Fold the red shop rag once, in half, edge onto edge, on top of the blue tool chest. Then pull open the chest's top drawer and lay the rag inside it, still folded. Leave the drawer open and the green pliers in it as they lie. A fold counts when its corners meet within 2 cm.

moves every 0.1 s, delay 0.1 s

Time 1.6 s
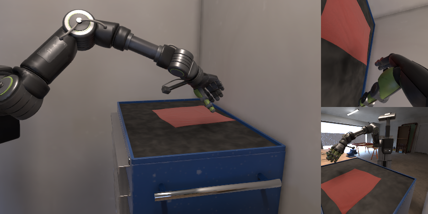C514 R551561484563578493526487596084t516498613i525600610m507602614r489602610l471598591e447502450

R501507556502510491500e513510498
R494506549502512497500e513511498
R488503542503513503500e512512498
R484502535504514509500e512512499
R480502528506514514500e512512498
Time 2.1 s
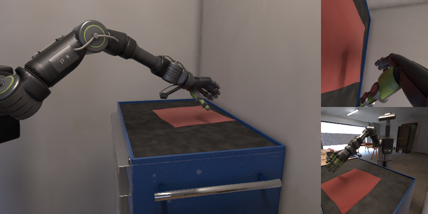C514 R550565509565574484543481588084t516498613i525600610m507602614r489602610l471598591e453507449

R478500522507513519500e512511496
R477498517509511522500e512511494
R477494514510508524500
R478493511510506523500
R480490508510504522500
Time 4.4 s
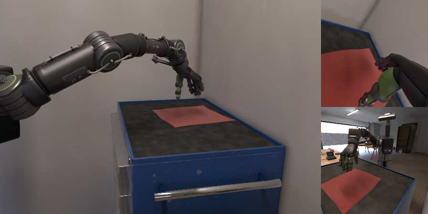C514 R530562522500600500569500573084t516498613i525600610m507602614r489602610l471598591e462515444

R499525500
R499525500
R498525500
R498523499
R498520499
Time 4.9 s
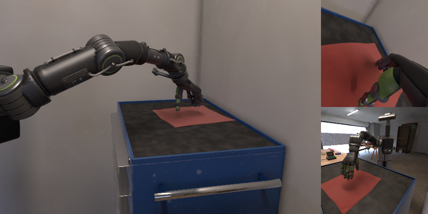C514 R529575522500600500569500573084t516498613i525600610m507602614r489602610l471598591e463518444

R499514499
R499507500
R499502500
R498501500
R498501500
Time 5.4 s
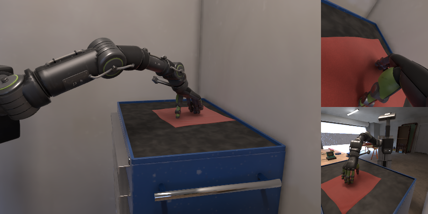C514 R530580522500600500569500573084t516498613i525600610m507602614r489602610l471598591e464519444

R498501499
R498501499
R498502499
R496502493499501500500
R492502484
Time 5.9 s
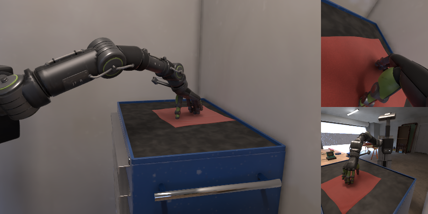C514 R529581522500600500569500573084t516498613i525600610m506603614r489602610l471598591e464518444

R489502474499502500500
R487502468500502500500
R485502465500503500500m500498501
R485502465500503501500
R485502465499503501500
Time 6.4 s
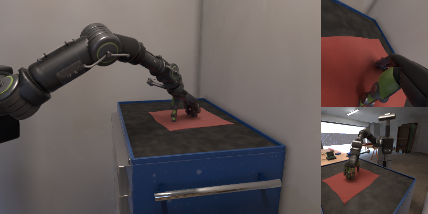C514 R524581508500600500571500570084t516498613i525600610m507603614r489602610l471598591e461506432

R485502465499503500500m500498500
R484502465499502500500t500499500
R484502465499502501500
R485502466499503501500
R485502466499503500500
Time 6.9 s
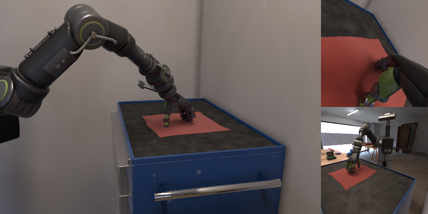C514 R517581492500600500574500567084t516497613i525600610m507602614r489602610l471598591e454496422

R485502466499503500500
R485502466499503501500
R487502470m499499500
R489502475499502501500t500501500
R492502484
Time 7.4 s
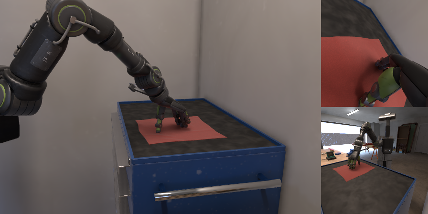C514 R511581476500600500577500563084t516497613i525600610m506602614r489602610l471598591e447490414

R496501492
Rm500498501
R500502500500500500500
R499502500
hold
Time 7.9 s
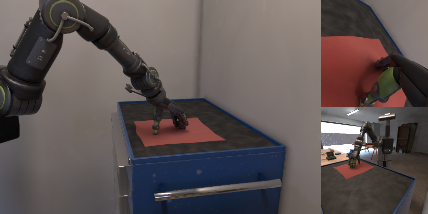C514 R509581473500600500578500563084t516498613i525600610m506602614r489602610l471598591e446489413

hold
Re497498509
Re495496514
Re495496514
Re496498511
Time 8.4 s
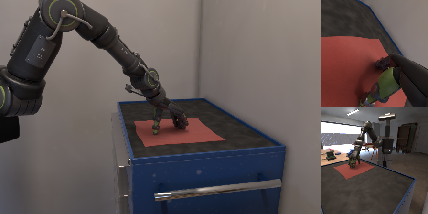C514 R509581473500600500578500563084t516498613i525600610m506602614r489602610l471598591e444488417

Rt501500500e496498511
hold
Rm501498501e496499511
hold
Re495499513
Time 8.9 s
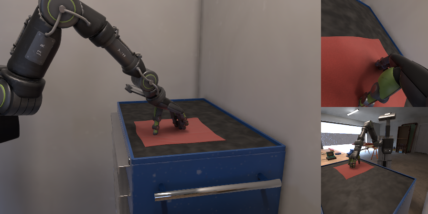C514 R509581473500600500578500562084t517498613i525600610m507602615r489602610l471598591e441487422

Rm500498500
Re495499514
Re495499515
Re494500517
Rt500499500e494500518
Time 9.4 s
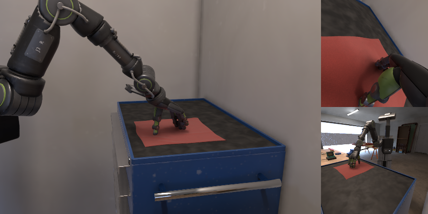C514 R509581473500600500578500562084t517498613i525600610m507602614r489602610l471598591e438486428

Re492501521
Re490503525
Rt499500500e488505529
Re486508535
R499502500e484513541
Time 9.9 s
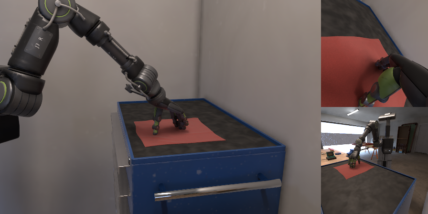C514 R509581473500600500578500562084t516497613i525600610m507603614r489602610l471598591e433488441

Re483518542
Rt500501500
Re495508514
R499502500m499497500
hold
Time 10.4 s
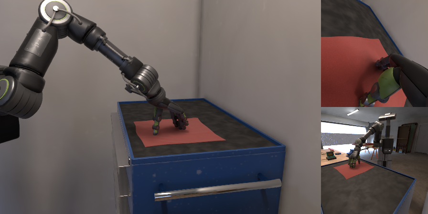C514 R510581473500600500578500562084t516498613i525600610m507602614r489602610l471598591e428493452

Rm499497501
hold
Re505495491
Re510489479
Re514487471
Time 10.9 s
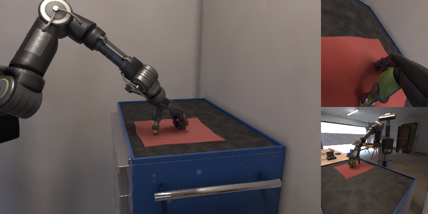C514 R509581473500600500578500562084t516498613i525600610m506602614r489602610l471598591e429490449

Re514490470
R499500500t500504500i500498500m500497500r500498501l500499501e512493474
R499490501t500509500i500493502m500492500r500493501l501495503e499495488
R499478501t500513500i500490503m500488500r500489501l501492504
R498463502499502500500t500512500m500488500r500489500l501492504
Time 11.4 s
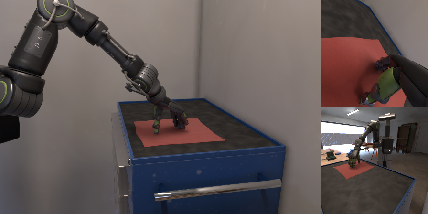C514 R510577473499600500578500563073t516506613i525594611m506594614r489594611l471593593e431487440

R496455503499504500500t500512500i500493502m500488500r500488500l500491504
R494451504500506500500t500511500i500491501m500489500r500489500l500491503
R495451504500507500500i500489501m500495500r500495500l500496501
R495451505500508500500t500502500i500492501m500496500r500496500l501497501
R495454505500508500500t500502500i500501500
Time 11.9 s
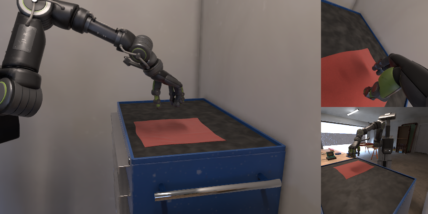C514 R508554475500600500584500554045t516519613i525581614m506581614r489582611l472583597e415487447

R495469504500505500500i500499500l500499500e488500502
R497486502t501512498i500496500m500496499l500498501e496498498
R499497500t500501500i500499500m500499500e501498498
Ri500502500e501500499
hold
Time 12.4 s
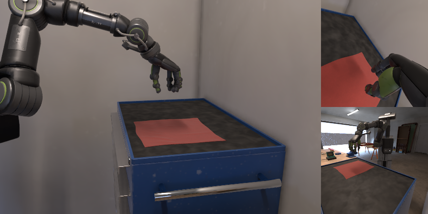C514 R507546476500600500586501550038t516523613i525577614m506579614r489580611l472580598e412487448

hold
R498500501
R495503502500500503500
R487510505499499508500e503499499
R477517509498499514500e505499498
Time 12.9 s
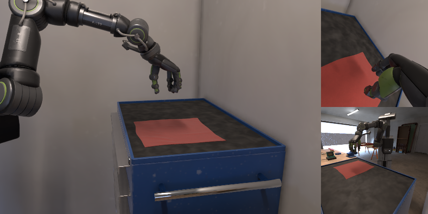C514 R505548477495600499586505551042t516521613i525579614m506579614r489580611l472581598e412487448

R467523511496498520500e507498497
R457526511493499525500e509499496
R447527508489500529500e511498495
R439524503485501532500e512498494
R434519498479502533500e515498494
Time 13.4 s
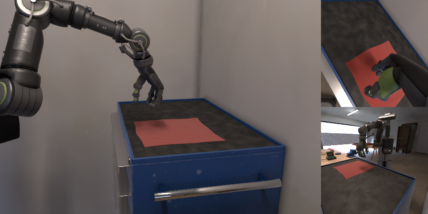C514 R482560480453587486574547547042t516521613i525579614m506579614r489580611l472581598e416486446

R435513495474504531500e518499494
R442508496471505525500e521501495
R452508503471506516500e524503497
R462509514475507506500e526505499
R468510523481507499500e527507500
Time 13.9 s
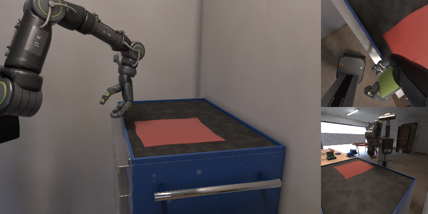C514 R455565480425553460554584510042t516521613i525579614m506579614r489580611l472581598e426487444

R474508526485508493500e527508499
R484504522488510487500e526508497
R500501515491513480500e523507494
R517498508493515474500e520506492
R531495505496516469500e518505491
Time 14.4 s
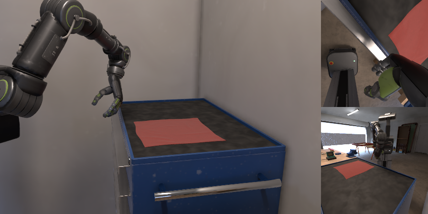C514 R451568490432563462572567482042t516521613i525579614m506579614r489580611l472581598e438491442

R539492504499517466500e517504490
R541489506502518465500e515504490
R540486507506517467500e513505491
R537483509508516470500e511504492
R533482509510514473500e510504493
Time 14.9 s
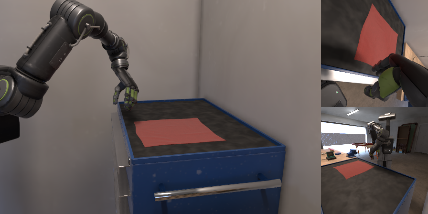C514 R472563493468593482589522459042t516521613i525579614m506579614r489580611l472581598e445493437

R528482508510512477500e508503494
R523484507510510481500e507503494
R517486506508508485500e505502496
R512489504506506489500e504502497
R506493502504504494500
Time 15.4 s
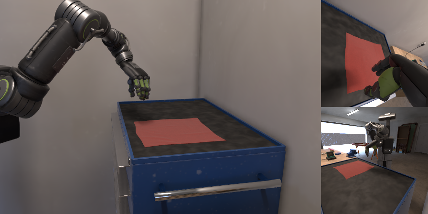C514 R484555497497600499584503446042t516521613i525579614m506579614r489580611l472581598e449494435

hold
R499499500500500499500
hold
hold
hold
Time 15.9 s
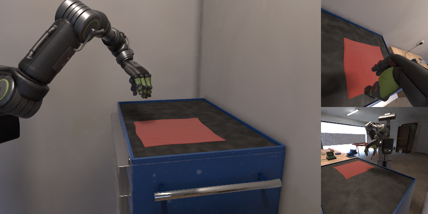C514 R485555497499600501584501445042t516521613i525579614m506579614r489580611l472581598e449494435

R498502500
R497515499
R496529497
R496535497
R497533497e507507503
R497527497e507507503
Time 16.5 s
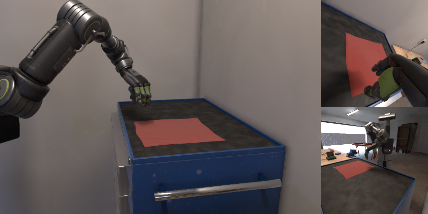C514 R484566497499600501584501445042t516521613i525579614m506579614r489580611l472581598e450496436

R497522498
R497512499
hold
hold
hold
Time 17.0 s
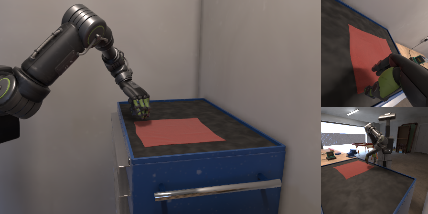C514 R484574496499600501584501445042t516521613i525579614m506579614r489580611l472581598e451498437

hold
R500508499
R501517499
R501520499
R500515500
R499508500
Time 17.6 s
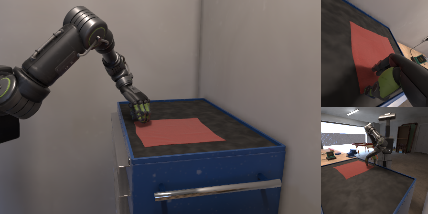C514 R484580496499600501584501445042t516521613i525579614m506579614r489580611l472581598e452499439

hold
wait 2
Rt500503500i500497500m500497500r500497500l500499500
Rt500505500i500495500m500495500r500495500l500497501
Rt500505500r500495500l500498500
Rt500504500i500497500m500495500r500495500
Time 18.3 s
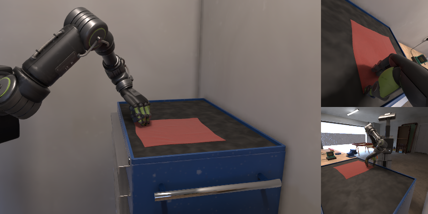C514 R485581495499600501584501445036t516524613i525576614m506576614r489576611l472579598e452499440

R498502500t500504500i500497500m500496500r500495500l500498500
Rt500504500i500497500m500496500r500495500l500501500
Rt500504500i500496500m500496500r500495500l500502500
R499502500t500505500i500495500m500496501r500495500l500501500
Rt500505500i500495500m500496501r500495500
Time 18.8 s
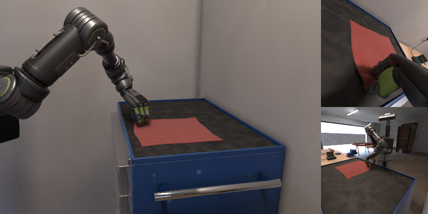C514 R484581496499600501584501445026t516529613i525571614m506570614r489569611l472579598e452499440

Rt500505500i500496500m500496500r500495500l500499500
Rt500505500i500496500m500495500r500494500
Rt500505500i500495499m500495500r500494500
Rt500505500m500495500r500494500
Rt500506500i500495499m500495500r500494500l500501500
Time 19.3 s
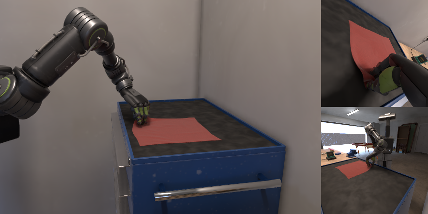C514 R484581496499600501584501445011t516535614i525562612m506563614r489561612l472578598e452499440

Rt500507500i500495499m500495500r500494500l500503500
Rt501507500m500495500r500494499l500505499
Rt501506499i500496499m500495500r500494499
Rt501508498i500496499m500495500
Rm500495500
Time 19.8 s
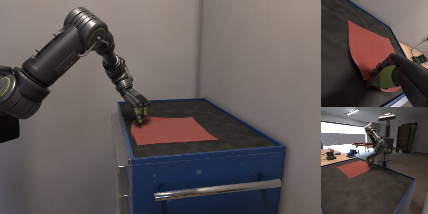C514 R484581496499600501584501445000t516542614i525556611m506556614r489553611l472583597e452499440

Rt500503499m500499500
Rt501509497m500498499l500499500
R498502501t502514496i499496499m500497499
Rt502515495i499496498m500497498l500499500
Rl500499500
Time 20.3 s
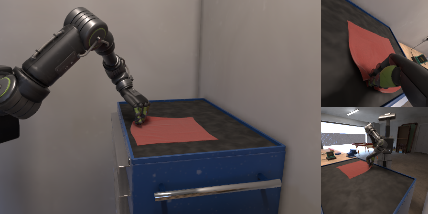C514 R484580496499600501584501445000t516542614i525555611m506555615r489551611l472579598e452499440

Rl500499500
Rl500498500
Rl500498500
Rl499498500
R501496500500499501500l499499500
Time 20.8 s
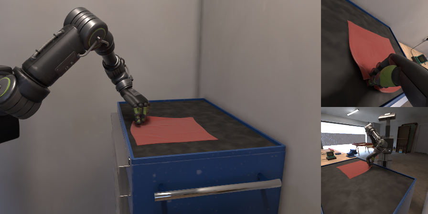C514 R484581496499600501584501445000t516543613i525556611m506556615r489551611l473572599e452499440

R504486501500497501500l499499500
R509478502500493500500l500499500
R512475503500487499500l500499500
R514478503500482498500l500498500
R515482503500480498500
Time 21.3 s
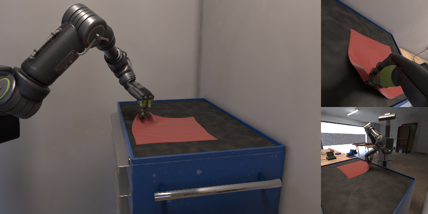C514 R489572497499600500591501459000t516543613i525556611m507556615r489551611l473567599e452497434

R515485504500480498500l499499500e506500481
R515487504500480498500l499499500e508502481
R511490503500484499500
R505494501500491499500l500499500
Rl500499500
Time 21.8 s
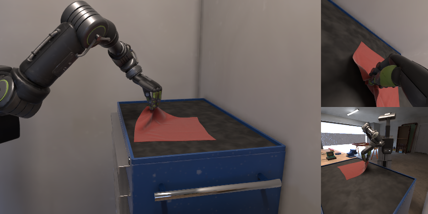C514 R496567498501600500599499487000t516544613i525556611m507556615r489551611l472562599e455497427

hold
hold
R507498502500493499500
R515496504500484498500
R520495505500480498500
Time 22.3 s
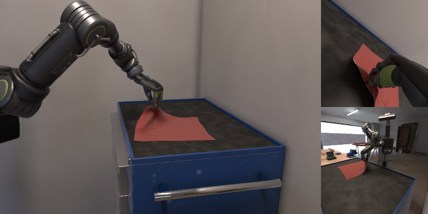C514 R499566499502600500600498497000t516544613i525556611m507556615r489551611l472562599e456498425

R520495505500479498500
R520496505500479498500
R520497505501479498500
R521499505501480498500e513515486
R521502505501480498500
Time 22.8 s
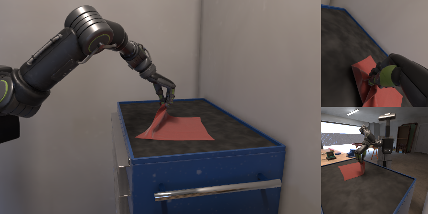C514 R510565502505600502594495533000t516544613i525556611m507556615r489551611l472562599e461502418

R521504506501480498500
R521505506501479498500
R522507506501479498500
R524510506502479499500
R526513507502480499500
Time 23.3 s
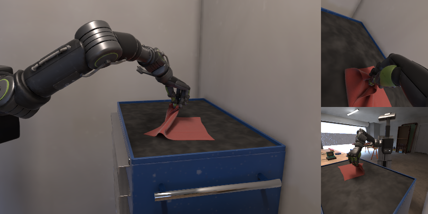C514 R521568505506600505576492564000t516544613i525556611m507556615r489551611l472562599e467511415

R526514507502481498500
R517510504501487498500
R507504501
hold
hold
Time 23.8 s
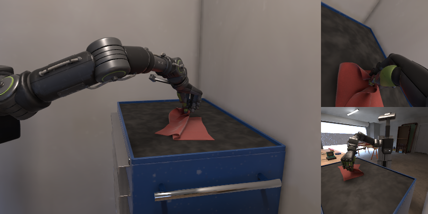C514 R529572507507600507563490577000t516544613i525556611m507556615r489551611l472562599e470518417

hold
hold
R504503502502502499500
R509506503503503498500
R511509504504503497500
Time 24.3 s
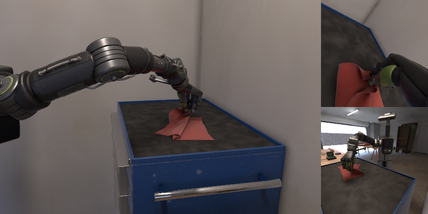C514 R531574507508599509565488575000t516544613i525556611m507556615r489551611l472562599e470519418

R511509504504503496500
R510508504504503496500
R509505503503502497500
R505503502502501498500
hold
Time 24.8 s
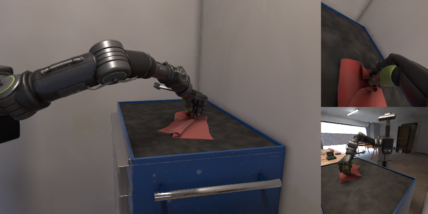C514 R536578509513598514567481572000t516544613i525556611m507556615r489551611l472562599e471520421

hold
hold
Rt502512496
Rt501505498i500500501m500501499r500506502l500504500
Rt500491501i500511503m500511501r500515502l500508500
Rt500483501i500518503m500521501r500523500l500512500
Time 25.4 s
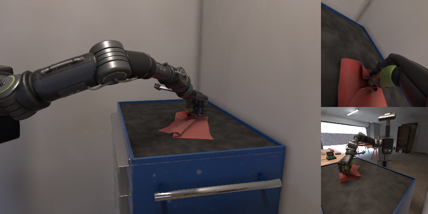C514 R536578509514598515567480572000t516544613i525559612m507559614r489556613l473563599e471520421

Rt500480500i500517502m500517500r500519499
Rt500487500r500512498
Ri500504500r500507499l500506499
hold
hold
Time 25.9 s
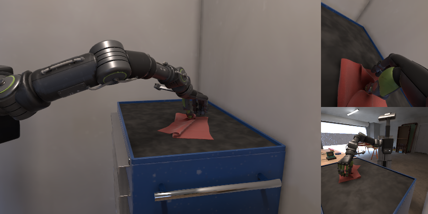C514 R536578509514598515567480572033t516525614i525573614m507576615r489576612l473574599e471520421

hold
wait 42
R499499498503507497500e497492500
R499499497505514494500
R497498496507517492500e490478505
R498497497506516492500e494488504
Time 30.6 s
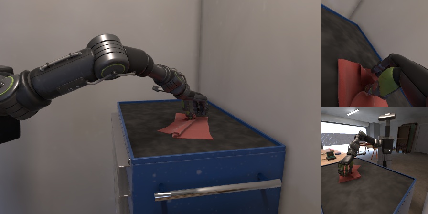C514 R537577508522596517575472560033t516525614i525573614m507576615r489576612l473574599e468514422

R505498502505511495500
R512498508
R516499511
R515499511
R515499511
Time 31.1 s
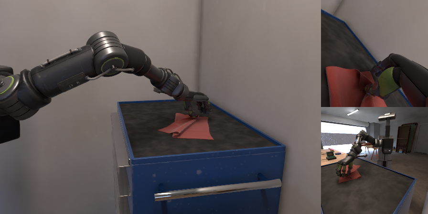C514 R543577511528594519579466551033t516525614i525573614m507576615r489576612l473574599e468516429

R514499510
R515499510
R515498510
R516498510500501499500
R515499510
